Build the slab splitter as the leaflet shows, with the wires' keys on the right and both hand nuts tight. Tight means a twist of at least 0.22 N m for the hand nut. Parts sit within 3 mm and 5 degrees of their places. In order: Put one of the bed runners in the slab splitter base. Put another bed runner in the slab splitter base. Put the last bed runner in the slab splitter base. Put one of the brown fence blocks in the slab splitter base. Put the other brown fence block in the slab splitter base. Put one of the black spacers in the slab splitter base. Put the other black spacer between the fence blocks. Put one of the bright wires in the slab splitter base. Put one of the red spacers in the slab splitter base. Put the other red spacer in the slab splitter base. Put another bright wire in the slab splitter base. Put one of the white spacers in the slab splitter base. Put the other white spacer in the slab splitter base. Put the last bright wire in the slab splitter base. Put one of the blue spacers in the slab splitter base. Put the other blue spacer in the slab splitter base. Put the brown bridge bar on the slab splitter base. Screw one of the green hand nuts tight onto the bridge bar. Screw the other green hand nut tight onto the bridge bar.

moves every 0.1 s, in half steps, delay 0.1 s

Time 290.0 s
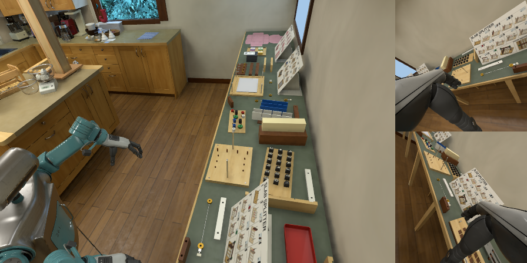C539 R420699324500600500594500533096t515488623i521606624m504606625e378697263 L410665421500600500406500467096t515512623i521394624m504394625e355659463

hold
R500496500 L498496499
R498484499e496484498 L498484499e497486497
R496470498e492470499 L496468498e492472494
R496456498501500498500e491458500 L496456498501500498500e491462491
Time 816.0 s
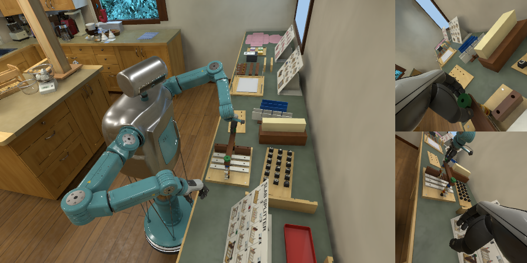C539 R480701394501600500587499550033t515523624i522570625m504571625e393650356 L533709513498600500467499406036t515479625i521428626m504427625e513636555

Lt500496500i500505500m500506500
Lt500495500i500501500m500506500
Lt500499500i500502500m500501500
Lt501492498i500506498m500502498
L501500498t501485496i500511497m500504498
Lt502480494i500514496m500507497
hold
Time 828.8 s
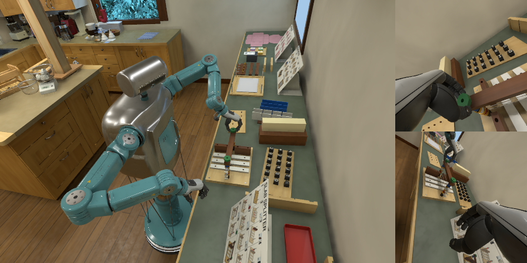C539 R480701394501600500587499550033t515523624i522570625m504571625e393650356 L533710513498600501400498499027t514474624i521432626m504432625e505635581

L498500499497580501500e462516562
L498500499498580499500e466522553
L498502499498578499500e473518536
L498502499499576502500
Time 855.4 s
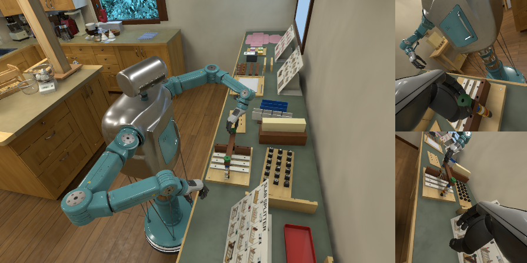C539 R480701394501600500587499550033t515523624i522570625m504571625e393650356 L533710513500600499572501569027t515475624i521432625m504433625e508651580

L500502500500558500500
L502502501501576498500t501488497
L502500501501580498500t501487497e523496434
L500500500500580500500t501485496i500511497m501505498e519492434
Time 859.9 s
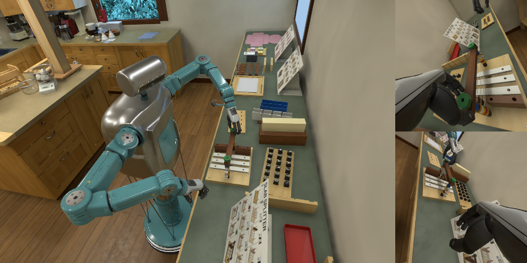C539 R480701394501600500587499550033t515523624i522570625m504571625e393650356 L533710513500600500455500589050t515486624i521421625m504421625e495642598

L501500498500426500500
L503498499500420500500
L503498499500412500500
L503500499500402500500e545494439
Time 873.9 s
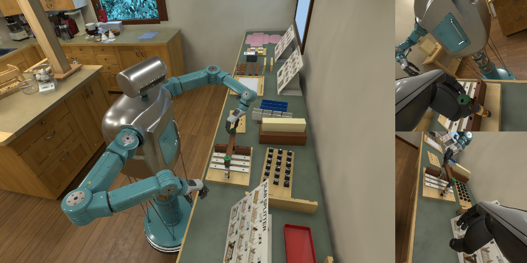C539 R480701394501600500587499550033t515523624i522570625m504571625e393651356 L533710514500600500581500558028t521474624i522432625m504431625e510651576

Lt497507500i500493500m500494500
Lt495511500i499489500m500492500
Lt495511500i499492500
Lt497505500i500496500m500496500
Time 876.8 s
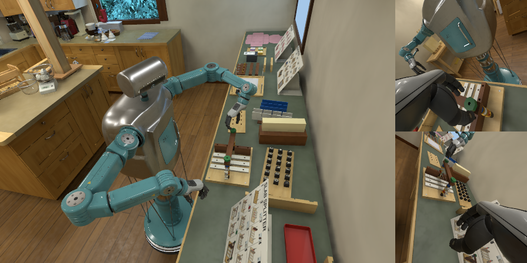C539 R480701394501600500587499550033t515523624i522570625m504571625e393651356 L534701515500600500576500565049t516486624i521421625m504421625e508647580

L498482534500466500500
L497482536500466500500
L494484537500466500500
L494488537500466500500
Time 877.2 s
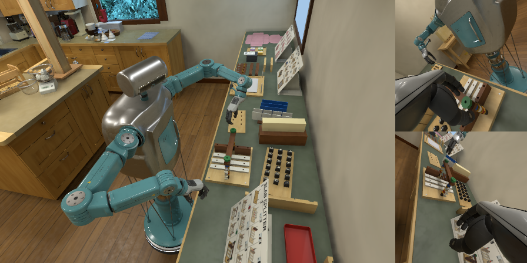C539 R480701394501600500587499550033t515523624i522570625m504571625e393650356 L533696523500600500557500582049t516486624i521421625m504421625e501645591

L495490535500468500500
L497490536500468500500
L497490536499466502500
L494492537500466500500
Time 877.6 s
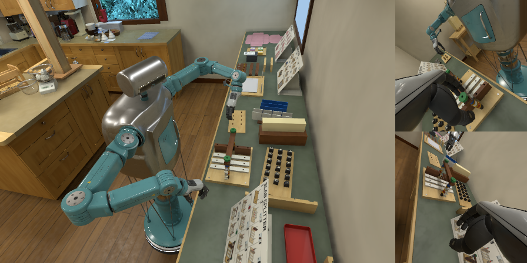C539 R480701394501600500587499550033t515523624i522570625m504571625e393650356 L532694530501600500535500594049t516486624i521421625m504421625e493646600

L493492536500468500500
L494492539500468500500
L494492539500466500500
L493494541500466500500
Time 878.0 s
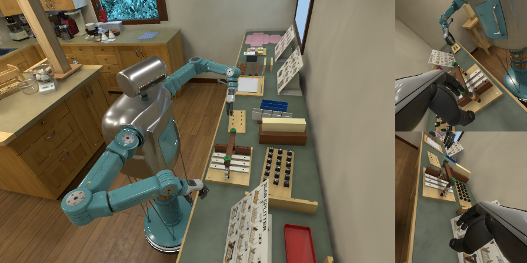C539 R480701394501600500587499550033t515523624i522570625m504571625e393650356 L531692538500600500511500599049t516486624i521421625m504421625e484647608

L493496541500468500500
L494496539500468500500
L492494538500466500500
L492494538500466500500
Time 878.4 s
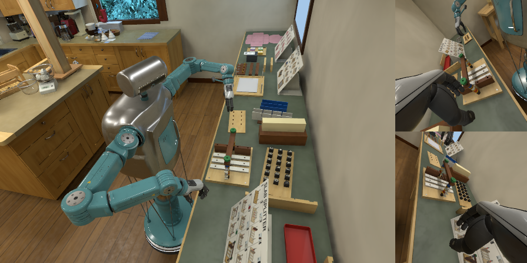C539 R480701394501600500587499550033t515523624i522570625m504571625e393650356 L529691547501600500486500599049t516486624i521421625m504421625e474650614

L494496539500466500500
L494496537500468500500
L494494539500468500500
L493494536500468500500
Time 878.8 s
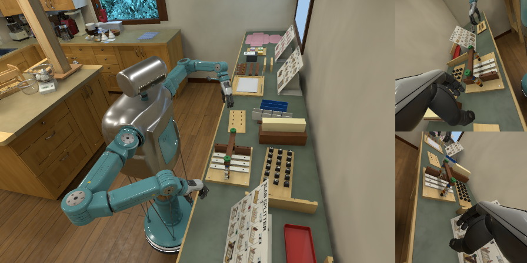C539 R480701394501600500587499550033t515523624i522570625m504571625e393650356 L528690555501600500462500593049t516486624i521421625m504421625e464652618

L496498524500480500500
hold
hold
hold
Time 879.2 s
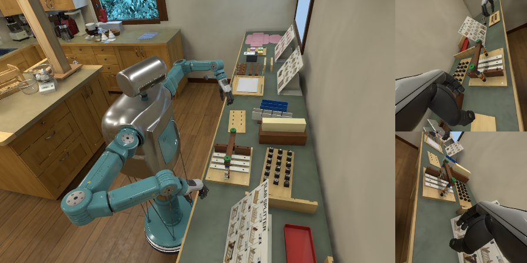C539 R480701394501600500587499550033t515523624i522570625m504571625e393650356 L527689560501600500449500586049t516486624i521421625m504421625e458654620

hold
hold
hold
hold
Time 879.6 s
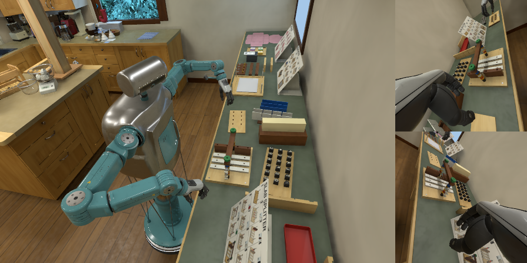C539 R480701394501600500587499550033t515523624i522570625m504571625e393650356 L527689560501600500449500586049t516486624i521421625m504421625e458654620

hold
hold
hold
hold
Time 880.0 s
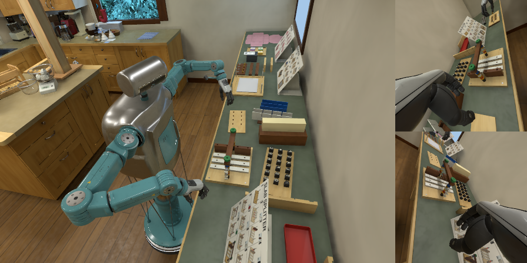C539 R480701394501600500587499550033t515523624i522570625m504571625e393650356 L527689560501600500449500586049t516486624i521421625m504421625e458654620

done
